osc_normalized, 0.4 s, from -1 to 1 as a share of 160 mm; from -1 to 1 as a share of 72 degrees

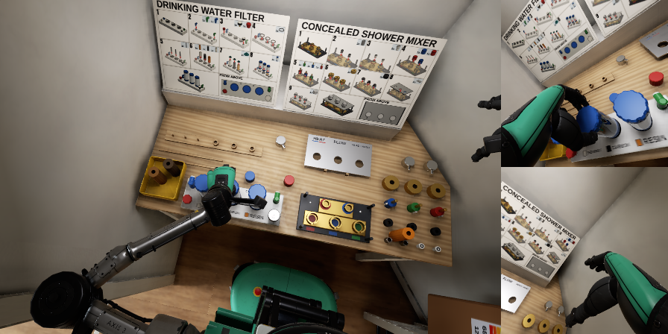R 585 -207 466, 21 0 -98, 98 0 21, 96, tips 15 -12 123, 21 106 124, 4 106 125, -13 107 122, -28 104 102. L 400 317 177, -1 0 -100, -96 -26 1, 47, tips 16 -14 124, 24 -77 125, 6 -76 125, -10 -40 60, -21 -39 54. Base. Camera 204 191 1023, 30 9 -95, 25 -97 -1

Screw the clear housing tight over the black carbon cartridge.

[0.000, 0.000, 0.000, 0.000, 0.000, 0.000, -1.00, 0.000, 0.000, 0.000, 0.000, 0.000, 0.000, 0.000, 0.000, 0.000, 0.000, 0.000, 0.000, 0.000, 0.000, 0.000, 0.000, -0.004, -0.001, 0.004, -0.004, -0.526, 0.31, -0.005, 0.027, 0.020, 0.003, -0.013, 0.006, 0.003, -0.014, 0.013, 0.000, -0.001, -0.010, -0.002, -0.005, -0.007, 0.000, 0.000, 0.000]
